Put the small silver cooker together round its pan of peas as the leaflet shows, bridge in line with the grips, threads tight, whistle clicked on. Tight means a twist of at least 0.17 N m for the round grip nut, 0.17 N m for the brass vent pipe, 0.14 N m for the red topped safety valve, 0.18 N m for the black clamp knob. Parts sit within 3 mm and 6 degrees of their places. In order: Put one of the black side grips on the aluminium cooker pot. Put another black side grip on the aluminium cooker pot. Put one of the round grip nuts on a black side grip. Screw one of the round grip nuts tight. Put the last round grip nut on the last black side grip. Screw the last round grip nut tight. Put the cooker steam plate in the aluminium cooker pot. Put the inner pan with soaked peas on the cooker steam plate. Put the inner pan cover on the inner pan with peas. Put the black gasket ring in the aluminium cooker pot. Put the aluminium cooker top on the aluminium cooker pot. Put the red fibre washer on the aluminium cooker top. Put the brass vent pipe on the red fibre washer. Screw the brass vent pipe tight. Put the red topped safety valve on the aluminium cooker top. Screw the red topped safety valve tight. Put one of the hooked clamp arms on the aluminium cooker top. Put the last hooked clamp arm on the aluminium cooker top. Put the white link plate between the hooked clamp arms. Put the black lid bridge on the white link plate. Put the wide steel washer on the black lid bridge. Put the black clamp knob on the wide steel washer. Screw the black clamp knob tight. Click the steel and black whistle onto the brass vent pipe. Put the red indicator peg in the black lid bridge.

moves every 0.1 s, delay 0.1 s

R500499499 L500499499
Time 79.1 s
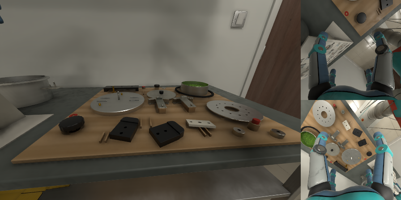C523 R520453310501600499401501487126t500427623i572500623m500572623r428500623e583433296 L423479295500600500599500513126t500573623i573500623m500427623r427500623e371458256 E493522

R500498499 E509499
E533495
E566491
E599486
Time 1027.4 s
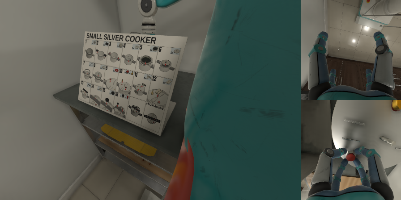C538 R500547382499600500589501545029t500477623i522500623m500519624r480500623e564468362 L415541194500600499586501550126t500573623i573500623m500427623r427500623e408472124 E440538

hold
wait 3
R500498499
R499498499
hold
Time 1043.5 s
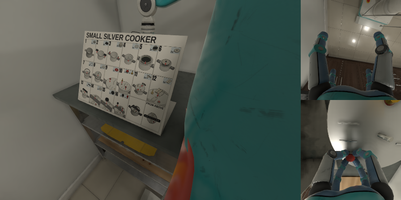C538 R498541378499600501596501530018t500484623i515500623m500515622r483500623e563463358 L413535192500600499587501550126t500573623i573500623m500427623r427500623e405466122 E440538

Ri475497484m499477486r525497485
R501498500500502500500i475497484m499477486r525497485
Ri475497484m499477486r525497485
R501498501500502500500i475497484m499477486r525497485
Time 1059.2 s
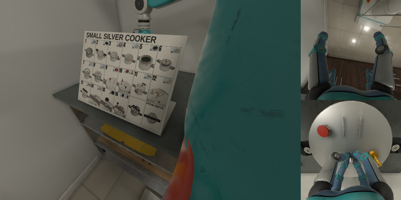C538 R493539398500600499471501596002t500493622i507500623m500508623r492500623e554469360 L413535192500600499587501550126t500573623i573500623m500427623r427500623e405466121 E440538

R501497501500497501500
R501497500500497500500
R501496499500497500500
R500496499500498500500
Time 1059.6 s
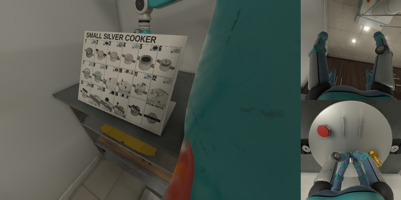C538 R494539398500600499467501595002t500493622i507500623m500508623r492500623e554469360 L413535192500600499587501550126t500573623i573500623m500427623r427500623e405466121 E440538

R500496499501498500500
R500496499501497500500
R501496499500498500500
hold
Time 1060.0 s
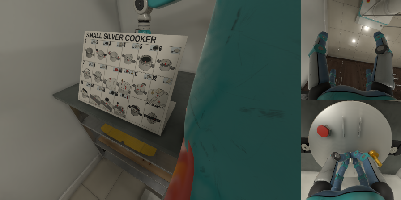C538 R493539398500600499464501593002t500493622i507500623m500508623r492500623e554469360 L413535192500600499587501550126t500573623i573500623m500427623r427500623e405466121 E440538

hold
hold
hold
hold
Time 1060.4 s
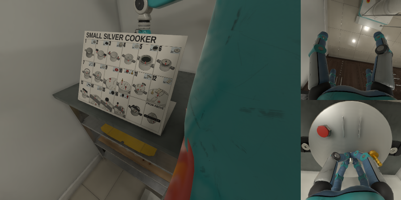C538 R493539398500600499463501593002t500493622i507500623m500508623r492500623e554469360 L413535192500600499587501550126t500573623i573500623m500427623r427500623e405466121 E440538

R500497499
R500498499
hold
R501498500
